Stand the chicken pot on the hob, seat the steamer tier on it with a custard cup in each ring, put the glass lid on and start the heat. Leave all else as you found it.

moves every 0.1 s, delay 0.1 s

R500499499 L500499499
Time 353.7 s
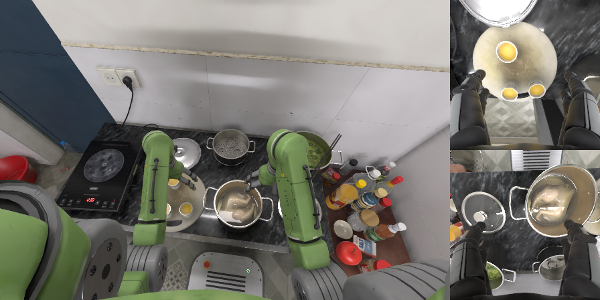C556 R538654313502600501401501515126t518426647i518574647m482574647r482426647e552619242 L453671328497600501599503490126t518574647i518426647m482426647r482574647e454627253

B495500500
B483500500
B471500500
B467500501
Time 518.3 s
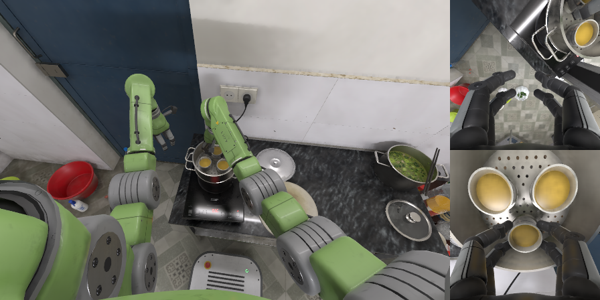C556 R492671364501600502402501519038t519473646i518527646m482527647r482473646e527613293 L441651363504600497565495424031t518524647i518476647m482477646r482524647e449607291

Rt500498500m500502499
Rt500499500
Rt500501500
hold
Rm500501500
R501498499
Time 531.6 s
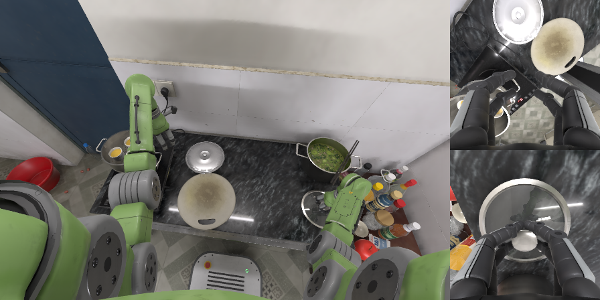C556 R618719315502600501403501524000t518493646i518504646m482519646r482481646e571637258 L441651363504600497565495424031t518524647i518476647m482477646r482524647e448607291

Rt500517490i500478486m500475488r500525488
Rt500518490i500477485m500473487r500526487
R500497499
hold
Rr500526488
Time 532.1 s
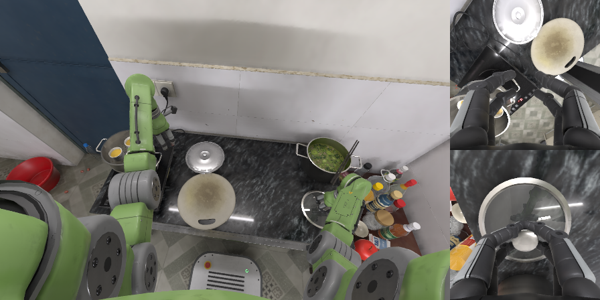C556 R618719315502600501403501524000t518494645i518505645m482518646r482483646e571637258 L441651363504600497565495424031t518524647i518476647m482477646r482524647e448607291

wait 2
R500495500
R500493500
R500491499
R499490498500500501500t500519490i500475484m500471486r500528487
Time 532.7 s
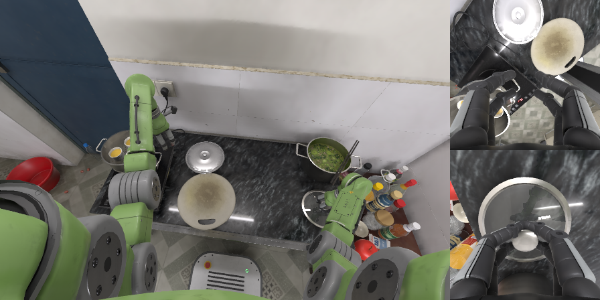C556 R619718315502600501403502524000t518494645i518505645m482518646r482483646e571637258 L441651363504600497565495424031t518524647i518476647m482477646r482524647e448607291

R498488498t500521488i500472481m500468483r500531484
R497488499t500524486i500468478m500464480r500534481
R495490499t500525484i500467476m500463478r500536479
R494491498
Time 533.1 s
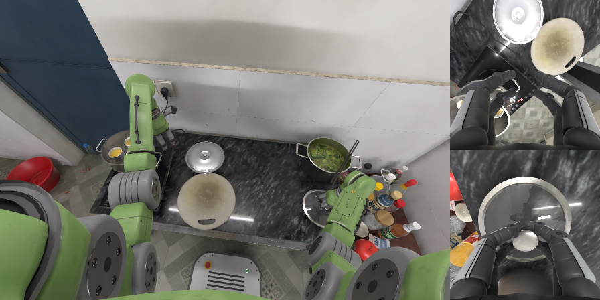C556 R618714315501600501403501524000t519495645i518505645m482518646r482483646e570637257 L441651363504600497565495424031t518524647i518476647m482477646r482524647e448607291

R494491499r500535480
R495493499
R496496498
hold
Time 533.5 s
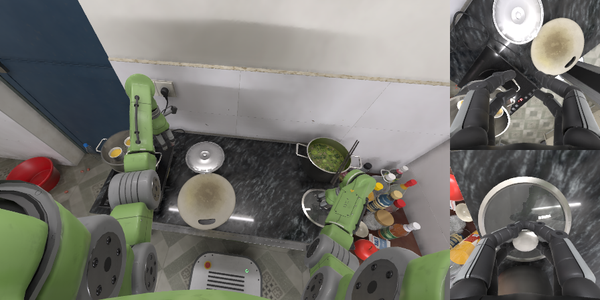C556 R616711315501600501403501524000t519495645i518505645m482517646r482483646e568637255 L441651363504600497565495424031t518524647i518476647m482477646r482524647e448607291

hold
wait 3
R499499499
hold
hold
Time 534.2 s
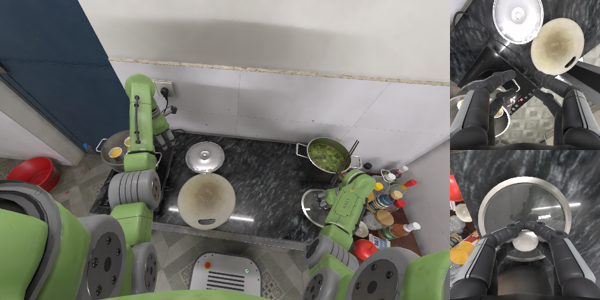C556 R615711315501600501403501524000t519495645i518505645m482517646r482483646e568637255 L441651363504600497565495424031t518524647i518476647m482477646r482524647e448607291

hold
R493498500
R486497501
R481496501
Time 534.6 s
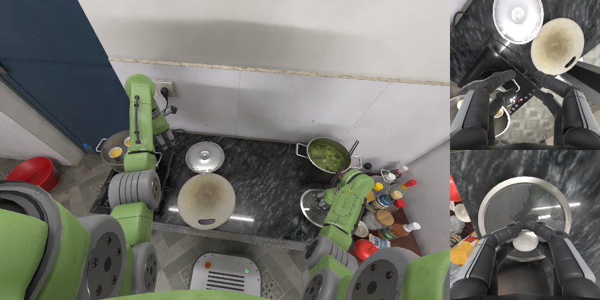C556 R613711315501600501403501524000t519495645i518505645m482517646r482483646e567637255 L441651363504600497565495424031t518524647i518476647m482477646r482524647e448607291

R479495501
R477494501
R474494501500499499500
R472493502
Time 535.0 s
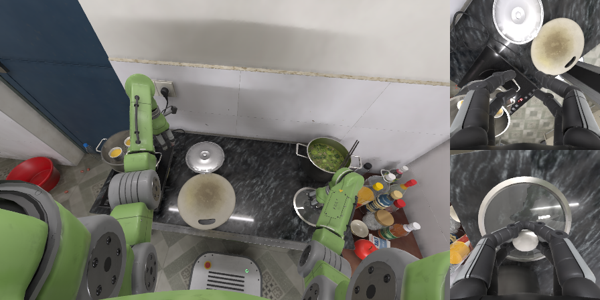C556 R604709316501600501403501524000t519495645i518504645m482517646r482484646e563638252 L441651363504600497565495424031t518524647i518476647m482477646r482524647e448607291

R471492504e491497494
R470490505
R469489505
R468488505
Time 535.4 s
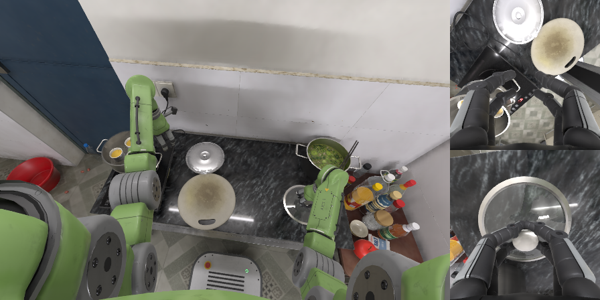C556 R592707318503600501403502523000t519495645i518504645m482517646r482484646e559639249 L441652363504600497565495424031t518524647i518476647m482477646r482524647e449607291

R468486506
R468484508
R468481511
R468477513
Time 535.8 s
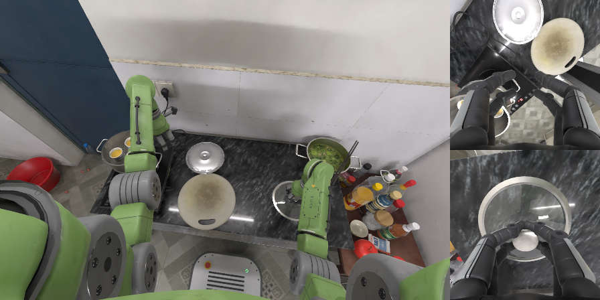C556 R578701321503600501403502523000t519495645i518504645m482517646r482484646e556638247 L441652363504600497565495424031t518524647i518476647m482477646r482524647e449607291

R469475515
R470472516
R470470517
R470468519
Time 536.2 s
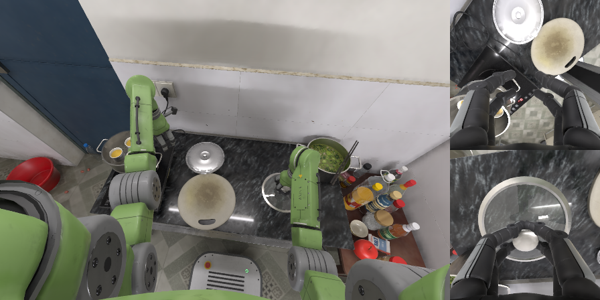C556 R565691328503600501403502523000t519495645i518504645m482517646r482484646e555636251 L441652363504600497565495424031t518524647i518476647m482477646r482524647e449607291

R469468519
R468470518
R467472516
R466473513
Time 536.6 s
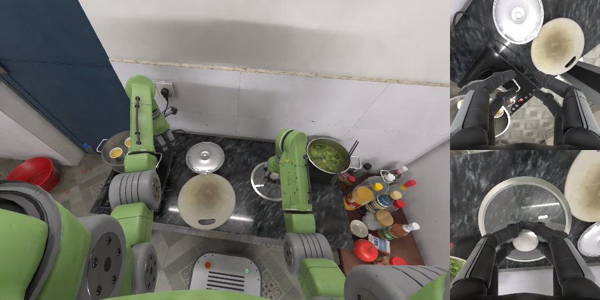C556 R552678336503600501403502523000t519495645i518504645m482517646r482484645e553632259 L441652363504600497565495424031t518524647i518476647m482477646r482524647e449607291

R465474512
R465476510
R465478508
R465479507
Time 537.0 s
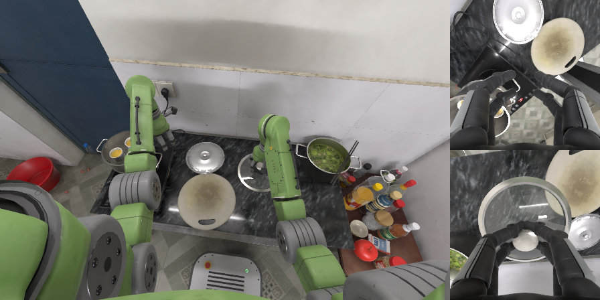C556 R537668342502600501403502523000t519495645i518504645m482517646r482484645e549627266 L441652363504600497565495424031t518524647i518476647m482477646r482524647e449607291

R466480507e487486514
R466480508
R467481508
R468482506e486484513
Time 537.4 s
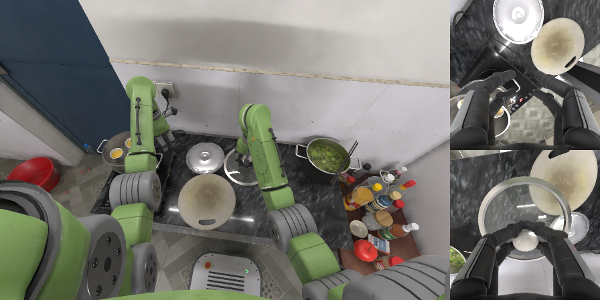C556 R522661346503600501403502523000t519495645i518504645m482517646r482484645e543622273 L441653363504600497565495424031t518524647i518476647m482477646r482524647e449608291

R470482505
R472484504
R474486504
R475488503
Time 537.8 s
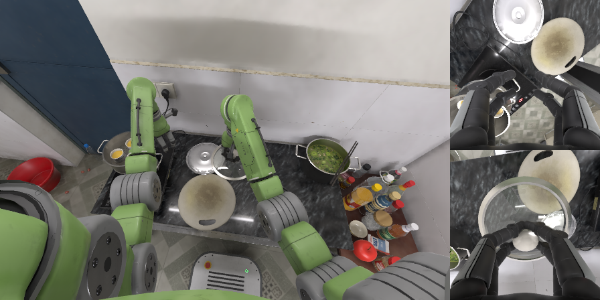C556 R509656348502600501403502523000t519495645i518504645m482517646r482484645e537617278 L441654363504600497565495424031t518524647i518476647m482477646r482524647e449608290

R475489503
R477490502
R480490502
R483492501
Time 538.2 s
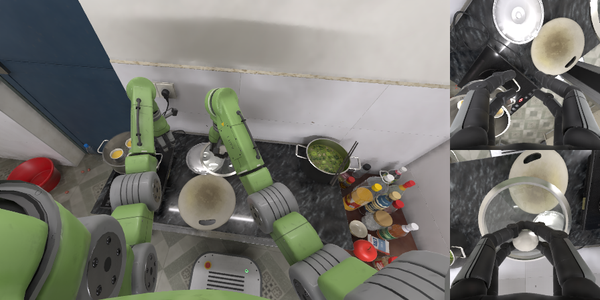C556 R498652350502600501403502523000t519495645i518504645m482517646r482484645e531613282 L441653363504600497565495424031t518524647i518476647m482477646r482524647e449608290

R487493500
R493495499
hold
hold
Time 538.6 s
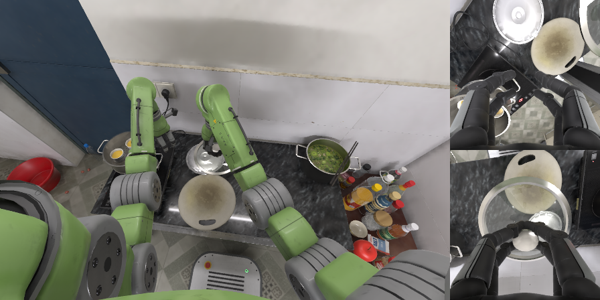C556 R493650351502600501403502523000t519495645i518504645m482517646r482484645e528611284 L441653363504600497565495424031t518524647i518476647m482477646r482524647e449608290

R502498499501500500500
hold
R501496498 L501496498
B500504500
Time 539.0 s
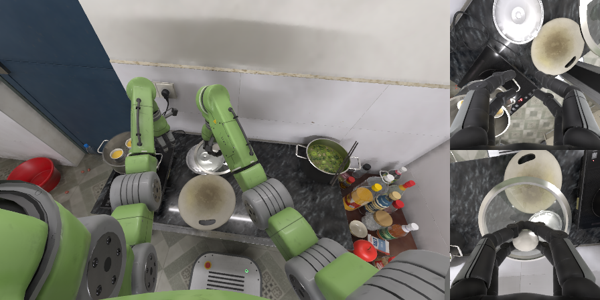C556 R493650351502600502403502523000t519495645i518504645m482517646r482484645e528611284 L441653363504600497565495424031t518524647i518476647m482477646r482524647e449608290

B500510500
B500518500
B500526500
B500533499
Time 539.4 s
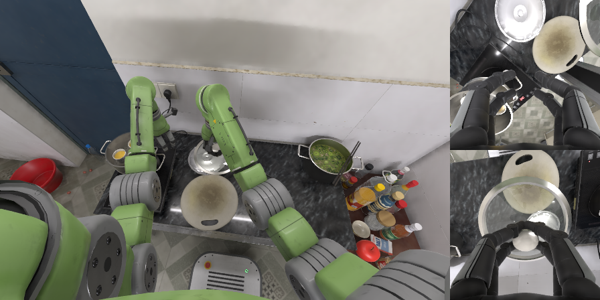C556 R492649351502600502403501523000t519495645i518504645m482517646r482484645e527611284 L440652363504600498565496424031t518524647i518476647m482477646r482524647e448608290

B500539499
B500545500
R499498499 B500550500
B500553500
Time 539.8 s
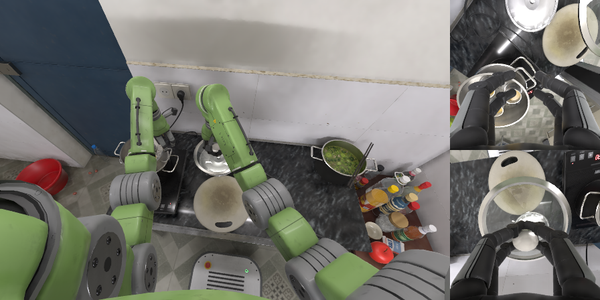C556 R493649351502600502403502523000t519495645i518504645m482517646r482484645e530611284 L441653363504600497565495424031t518524647i518476647m482477646r482524647e451608290

B500556499
Rm500463478 B500558499
B500560500
B500560500
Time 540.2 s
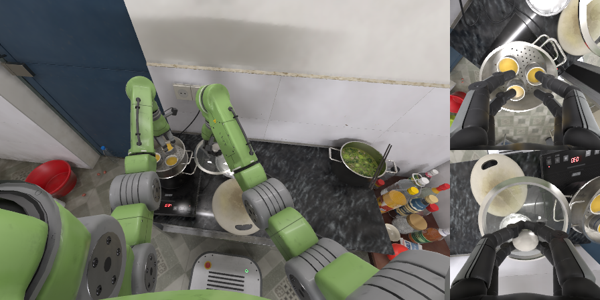C556 R493649351502600502403502523000t519495645i518504645m482517646r482484645e531611284 L441653363504600497565495424031t518524647i518476647m482477646r482524647e452608290

B500559500
B500557499
B500553500
B500549500
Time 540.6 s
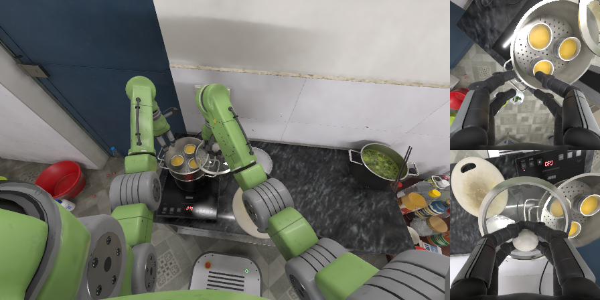C556 R494649351503600502403502523000t519495645i518504645m482517646r482484645e532611284 L442653362505600497565495424031t518524647i518476647m482477646r482524647e453608290

B500545500
B500540499
B500534500
B500527500
